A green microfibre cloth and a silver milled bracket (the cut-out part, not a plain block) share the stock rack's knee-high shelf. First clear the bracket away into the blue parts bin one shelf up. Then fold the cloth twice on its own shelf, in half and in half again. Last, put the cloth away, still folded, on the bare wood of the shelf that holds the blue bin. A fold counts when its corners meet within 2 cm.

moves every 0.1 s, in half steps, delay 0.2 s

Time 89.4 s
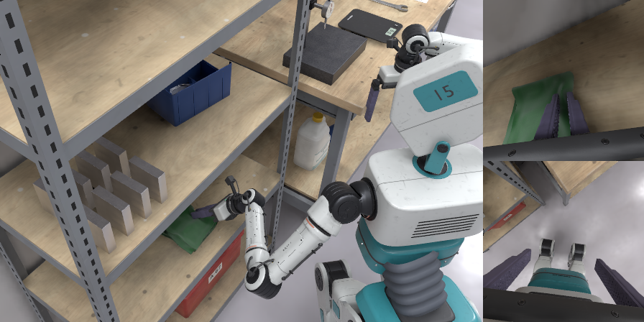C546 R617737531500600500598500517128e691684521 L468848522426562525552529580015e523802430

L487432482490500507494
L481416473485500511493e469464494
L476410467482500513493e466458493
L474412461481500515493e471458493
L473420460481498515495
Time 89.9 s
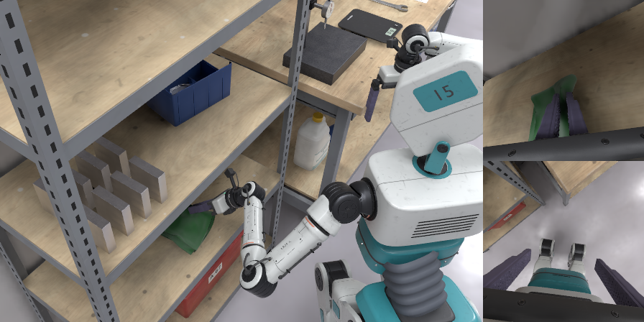C546 R617737531500600500598500517128e691684521 L465832517422560520550539577011e517794428

L474430461482498513494
L480446470484500509494
L487464480490500507500
L493482490
hold
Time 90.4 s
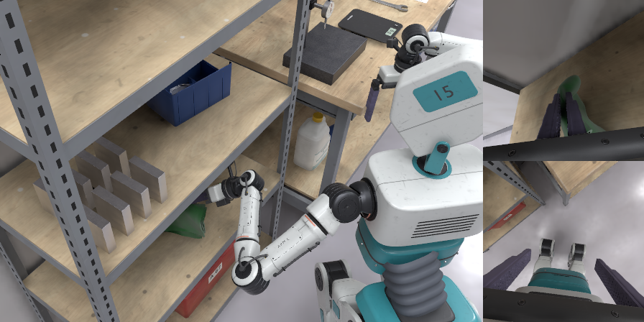C546 R617737531500600500598500517128e691684521 L459813507417554512546556569011e514788425

L500498500499500503500
L500500500
L500500500498500501500
hold
hold
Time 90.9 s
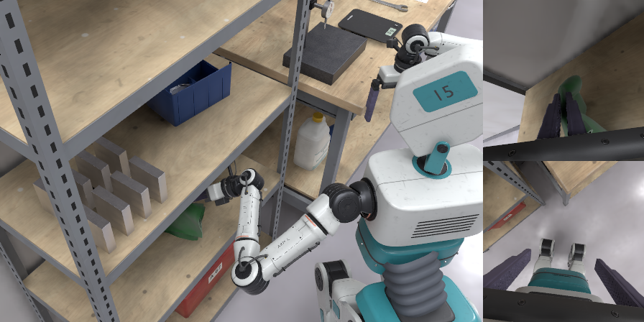C546 R617737531500600500598500517128e691684521 L458812507416553511545557569011e514788425

hold
hold
hold
hold
hold
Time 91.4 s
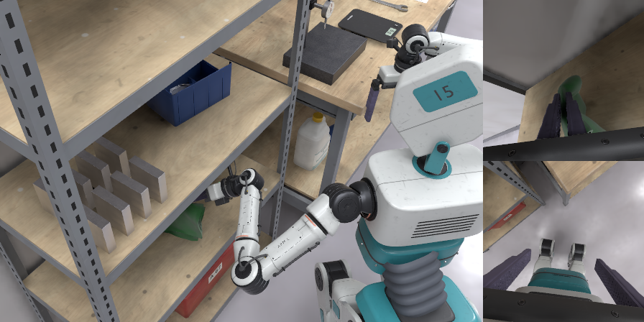C546 R617737531500600500598500517128e691684521 L458812507416553511545557569011e513788425

hold
hold
hold
hold
hold
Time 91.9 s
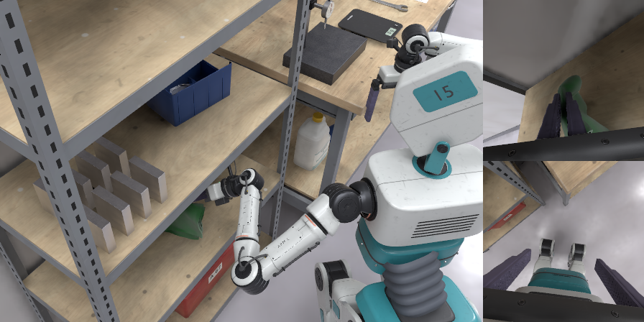C546 R617737531500600500598500517128e691684521 L458812507416553511545557569011e513788425

hold
hold
hold
hold
hold
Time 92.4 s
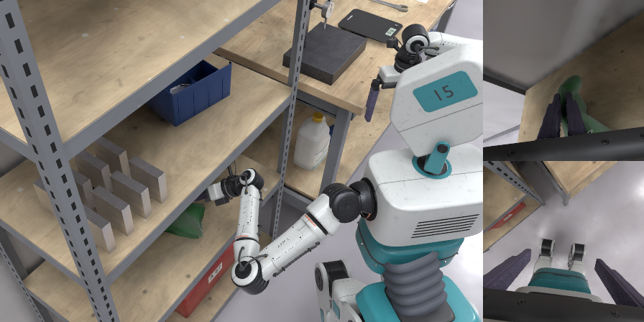C546 R617737531500600500598500517128e691684521 L458812507416553511545557569011e513788425

L494498476499494498500
L488494448498488495500e515502476
L484492426499484492500e526506464
L484488411500482491500e536510458
L487484403502482490500e543514454
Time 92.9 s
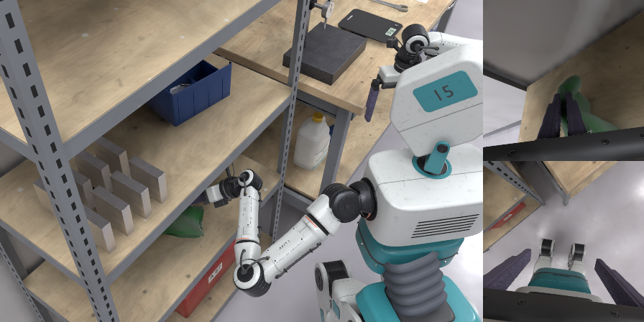C546 R617737531500600500598500517128e691684521 L457811499417556506543556571011e517789421

L491480401502484490500e548512454
L497480401503488492500e554508454
L502476403503492492500e559508451
L510472406504496494500e565506453
L516466409505500496500e572520465
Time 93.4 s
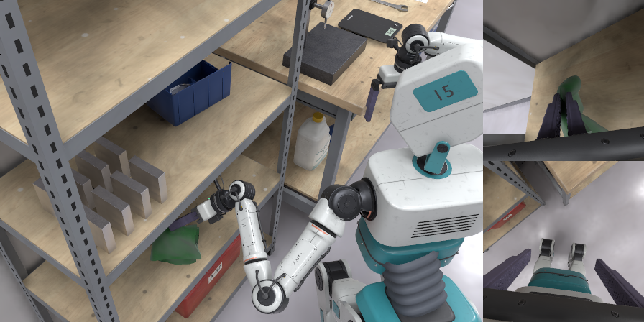C546 R617737531500600500598500517128e691684521 L455806473423564498539550578010e532792407

L522464413505506496500e579530475
L528464417505510496500e579520475
L535460423505514498500e579510475
L541456426506520499500e571520492
L547456433506524499500e566518496
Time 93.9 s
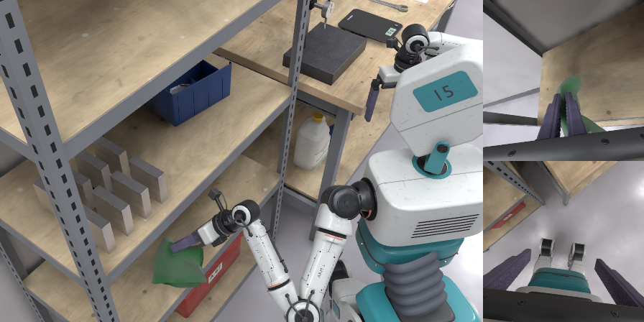C546 R617737531500600500598500517128e691684521 L461797449426567505546544577010e553796399

L551458438506526499500e561502490
L551458447504528500500e550490484
L546462455504528500500
L534470469504522500500
L525480482504514500500
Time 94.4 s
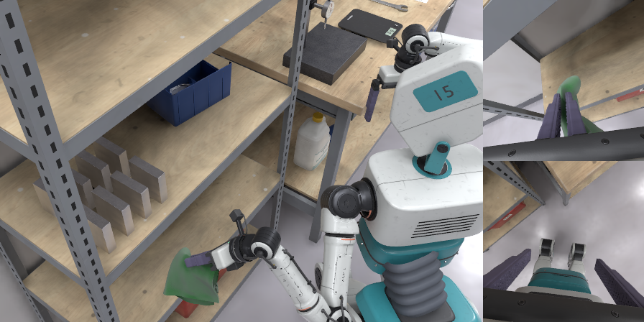C546 R617737531500600500598500517128e690685521 L475785432429566526562541567010e569797397

L512492492502508499500
L504498498
hold
hold
hold
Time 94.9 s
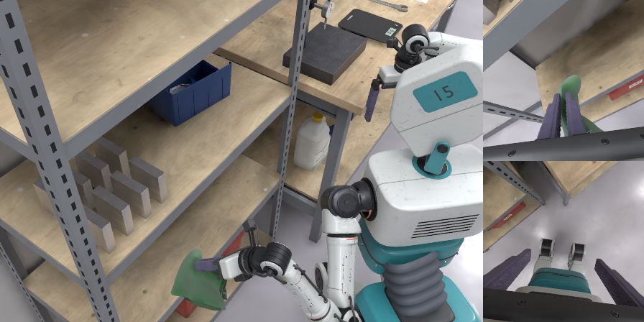C546 R617737531500600500598500517128e691684521 L479781429432565533568540562010e571796396

hold
hold
hold
R500496500 L500496500
R500490500e500488500 L500490500e498488501
